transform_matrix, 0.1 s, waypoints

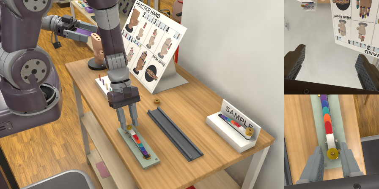R 327 -199 50, -1 -40 -92, -100 0 1, 32. L 342 184 227, 74 -64 -18, 65 76 -3, 94. Base. Camera 44 -811 668, 38 71 -59, 88 -47 0
right matrix: 0.008 -1.000 -0.006 0.327 -0.919 -0.005 -0.395 -0.199 0.395 0.008 -0.919 0.050; gripper: 0.032
left matrix: -0.162 0.651 0.742 0.342 0.094 0.759 -0.645 0.184 -0.982 -0.034 -0.184 0.227; gripper: 0.094
base: 0.000 0.000 0.000

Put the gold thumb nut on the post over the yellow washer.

right matrix: 0.007 -1.000 -0.004 0.331 -0.919 -0.004 -0.394 -0.197 0.394 0.007 -0.919 0.072
left matrix: -0.161 0.651 0.742 0.341 0.095 0.759 -0.645 0.184 -0.982 -0.033 -0.184 0.227
base: 0.001 0.001 0.001
